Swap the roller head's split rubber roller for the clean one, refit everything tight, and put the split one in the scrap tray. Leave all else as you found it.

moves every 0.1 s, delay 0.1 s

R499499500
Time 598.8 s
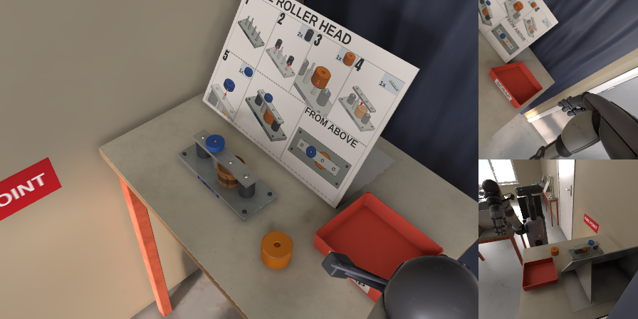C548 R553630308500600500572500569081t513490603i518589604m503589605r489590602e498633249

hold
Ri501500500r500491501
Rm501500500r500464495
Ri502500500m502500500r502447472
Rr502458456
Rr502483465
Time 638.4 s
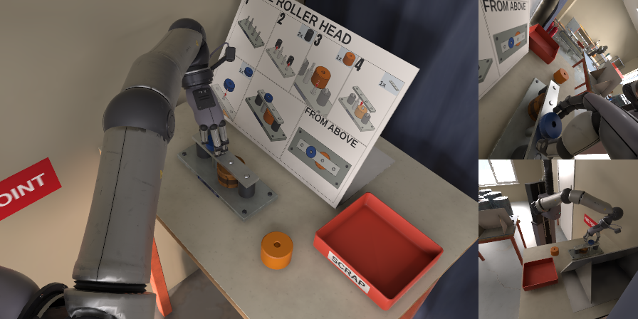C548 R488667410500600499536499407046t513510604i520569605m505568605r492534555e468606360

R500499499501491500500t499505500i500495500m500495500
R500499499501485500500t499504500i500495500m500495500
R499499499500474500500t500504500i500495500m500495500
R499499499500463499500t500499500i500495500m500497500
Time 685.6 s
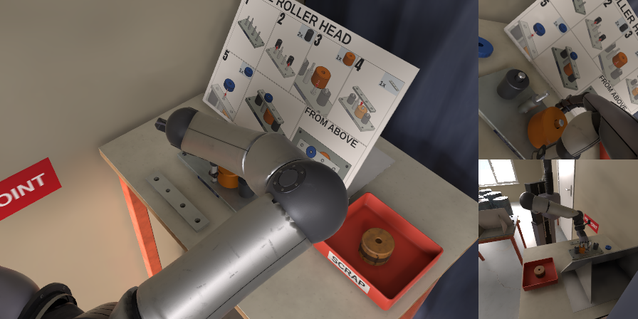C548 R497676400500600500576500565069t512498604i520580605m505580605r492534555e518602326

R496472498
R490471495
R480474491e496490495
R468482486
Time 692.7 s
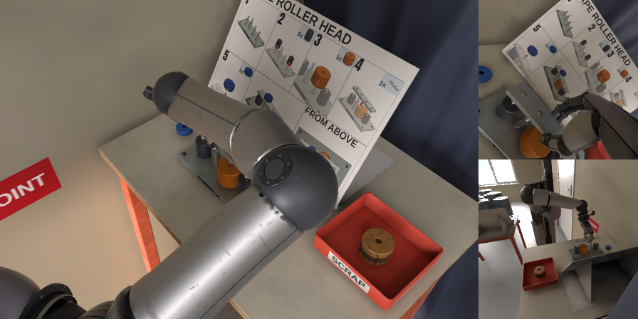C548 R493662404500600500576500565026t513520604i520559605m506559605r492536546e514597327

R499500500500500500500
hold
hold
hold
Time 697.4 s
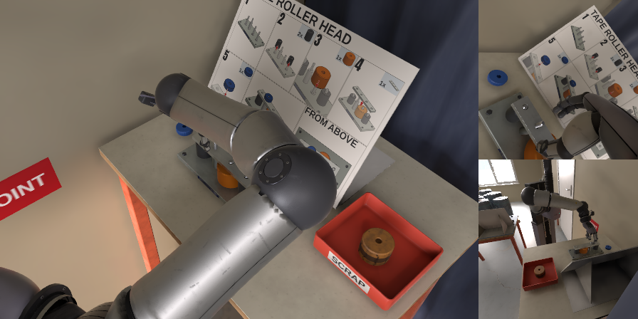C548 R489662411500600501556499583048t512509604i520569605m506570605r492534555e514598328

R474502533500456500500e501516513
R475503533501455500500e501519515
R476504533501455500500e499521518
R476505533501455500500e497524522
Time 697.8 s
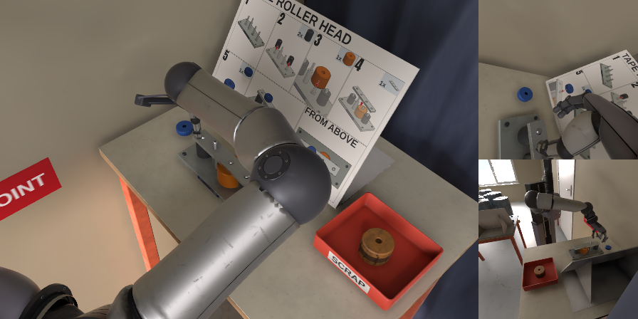C548 R482663421500600500512500599048t512509604i520569605m506570605r492534555e514603333

R476509533501454500500e494530527
R477513532501454500500e491535530
R478520530501455500500e488541532
R480526526501458500500e484544532
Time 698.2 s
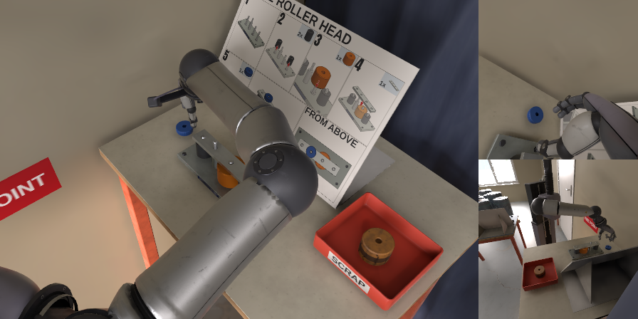C548 R474668433500600500459500591048t512509604i520569605m506570605r492534555e512613342

R485530519501464500500
R490529512501471500500
R495520506501482500500
R497511502501490500500
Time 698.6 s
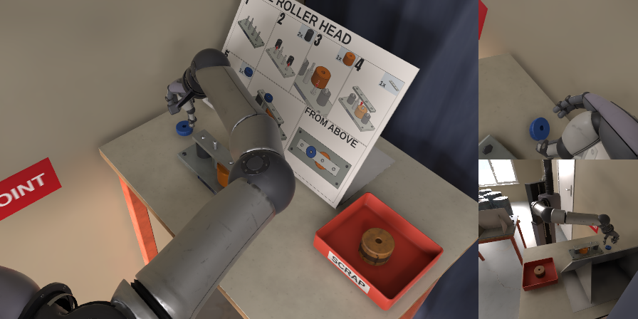C548 R471676437500600500434500575048t512509604i520569605m506570605r492534555e507624349

hold
R499500500
hold
hold
R499507501
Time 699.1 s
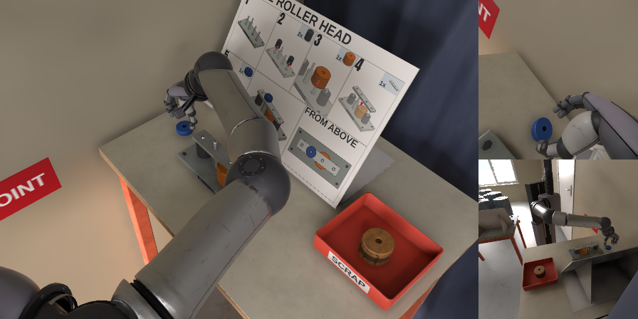C548 R471677437500600501432499573048t512509604i520569605m506570605r492534555e506626350

R500514502
R500520502
R500519501
R499513500
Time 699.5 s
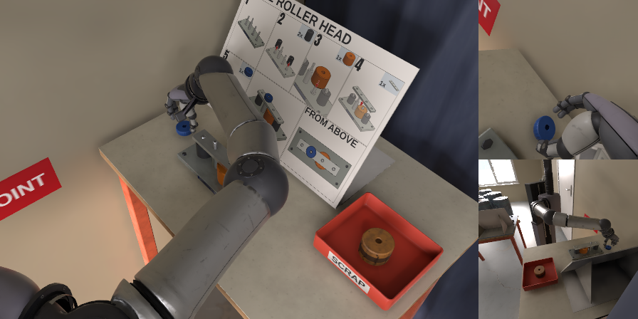C548 R471681438500600501432499573048t512509604i520569605m506570605r492534555e506628351

hold
hold
hold
hold
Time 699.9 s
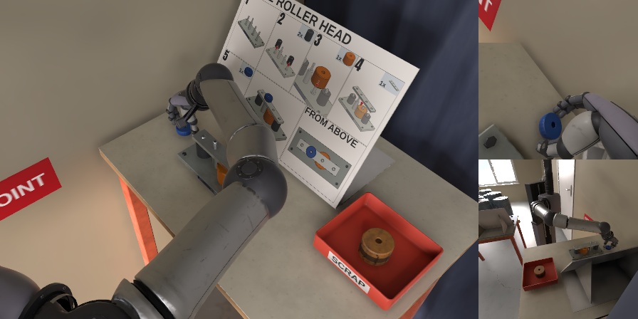C548 R471684438500600501432499573048t512509604i520569605m506570605r492534555e506629351

Rt500505500i500495500m500495500
hold
Rt500505500i500495500m500495500
Rt500504500i500495500m500495500
Rt500504500i500495500m500495500
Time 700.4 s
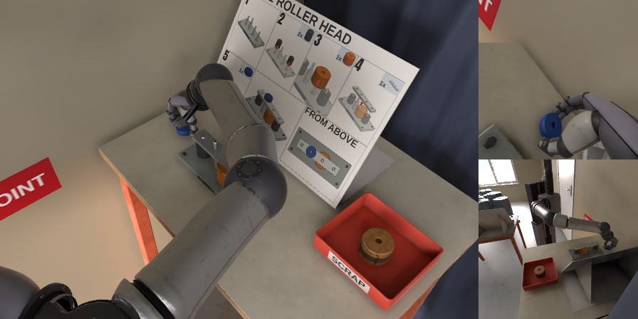C548 R471684438500600501432499573036t512515604i520563605m505564605r492534555e506629351

Rt500504500i500495500m500495500
Rt501500500i500499500m499500500
Rt501508499i499496499m500497499
Rt501517496i499493498m500494498r500500498
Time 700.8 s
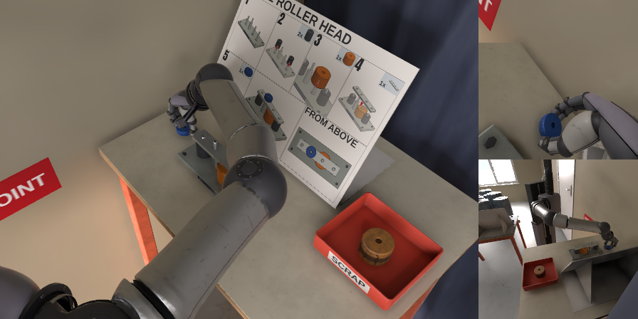C548 R471684438500600501432499573033t513515605i520561605m505561605r492534555e506629351

Rt502523494i499490497m500491497
Rt502521495r500500497
Rt502521495i499488498m500489497
Rr500500498
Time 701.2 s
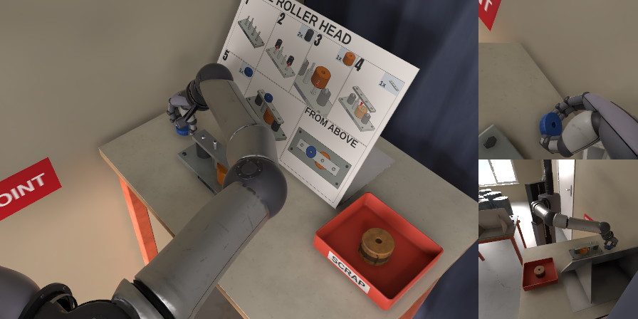C548 R471684438500600501432499573031t513517604i520561605m505561605r492534552e506629351

Rr500500498
hold
Rr500500498
hold
R499495499r500501498
R499489499
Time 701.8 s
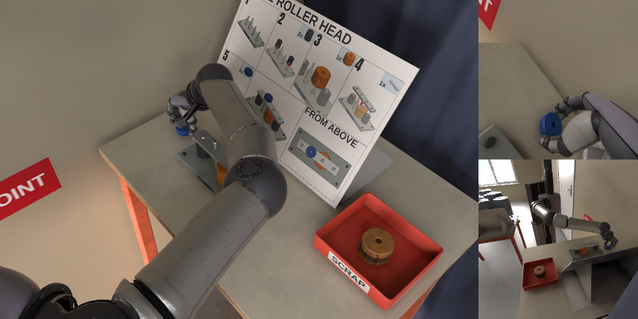C548 R471684438500600501432499573031t512517604i521560606m506560605r492534549e506629351

R500479498500495500500
R501469495500485500500
R505463490500474500500r500501499
R509464482500464500500
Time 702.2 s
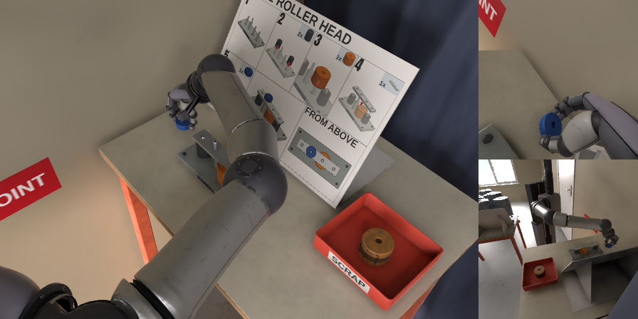C548 R472675436500600500421500561031t512517604i521560606m506560605r492535548e505626351

R513468476500458500500
R515474471500454500500
R517478470500453500500
R518481469500453500500e486500510
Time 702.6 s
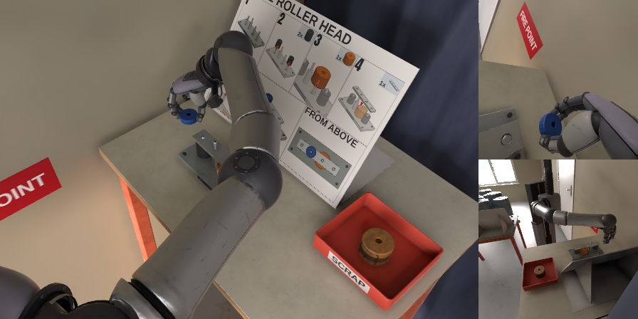C548 R476668429500600501403500524031t512517604i521560606m506560605r492536547e503625353

R519484469500453500500
R519486468500453500500
R520487467499454500500
R520487466499455500500
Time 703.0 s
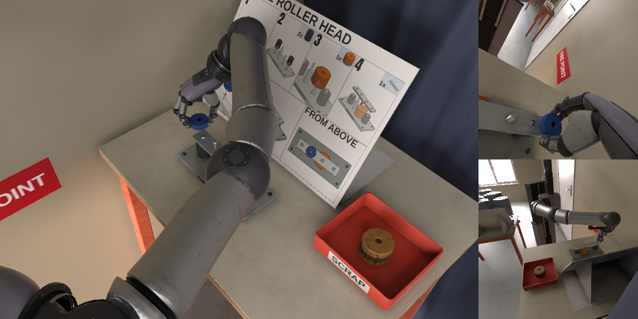C548 R482663420499600501403499474031t512517604i521560606m506560605r492536547e499625355

R519491469499461499500
R515497474499469499500
R511502482499480499500
R506502490499489500500
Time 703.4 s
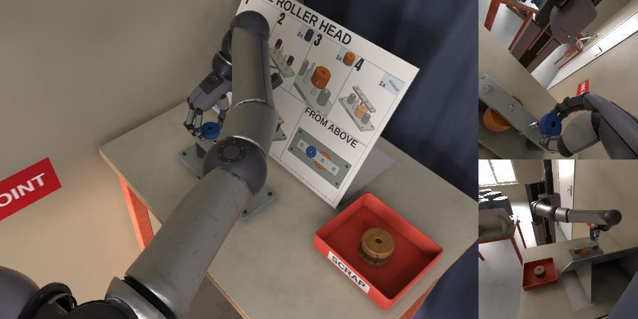C548 R488661412499600500419500441031t512517604i521560606m506560605r492536547e499623355

hold
R500500498
hold
hold
R499500499500500499500
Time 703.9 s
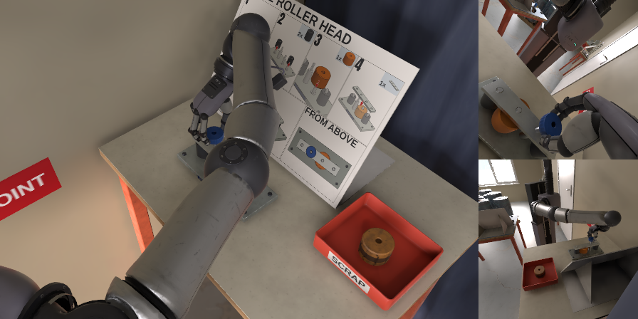C548 R488662411499600500422499437031t512517604i521560606m506560605r492536547e499623355

Re500496499
R499501499
R499502499
R499503499
R500504499
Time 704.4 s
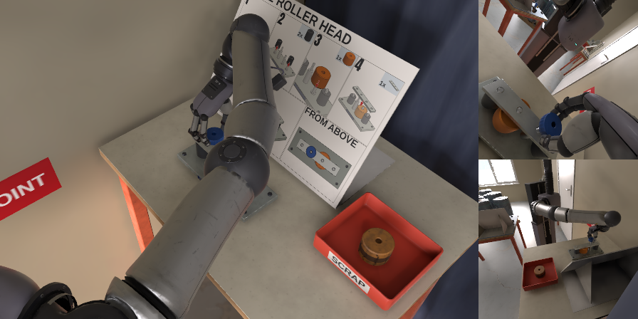C548 R488663411500600500422499437031t512517604i521560606m506560605r492536547e500623355

R499504500
R499505500
R498506500t503522494i497488497
R498506500
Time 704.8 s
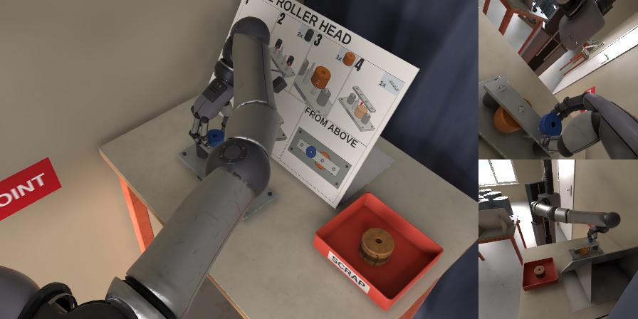C548 R489664411500600500422499437031t512517604i521560606m506560605r492536547e500623355

R498506500
R499505499
R499503499
hold
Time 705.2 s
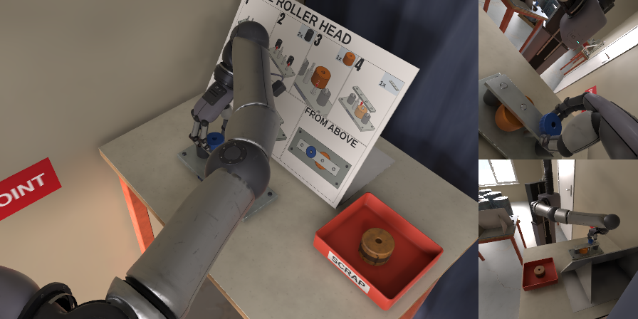C548 R489666411500600500422500438031t513517604i519560605m505560605r492536547e500624355

hold
R499500499500507500500
R499500500500515500500
R499500500501530500500
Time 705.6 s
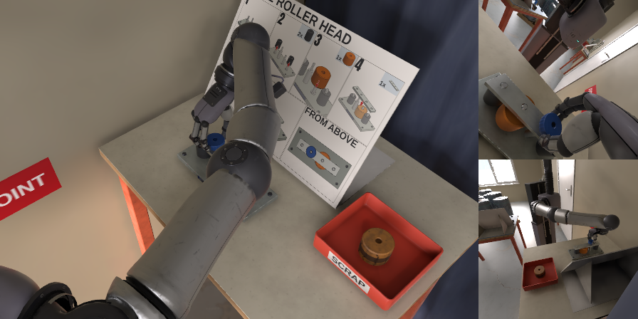C548 R489667411500600500419499442031t513517604i519560605m505560605r492536547e501624354

R499500500501543500500
R500500500501557500500
R500500500500566500500
R500501499500571501500t501522494i499488497m500491497
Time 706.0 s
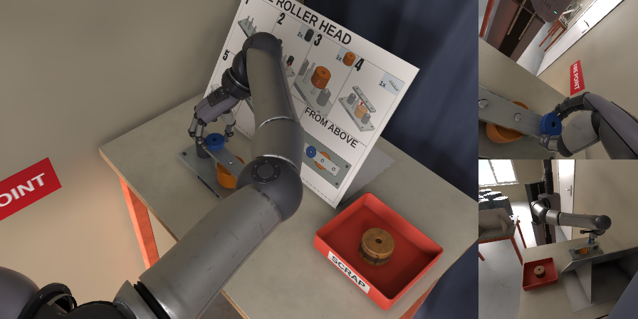C548 R489667411501600501401501490031t513517604i519560605m505560605r492536547e514623342

R500501499500574501500
R500501499501574501500
R500500499501574501500
R500500499502570502500e507465464
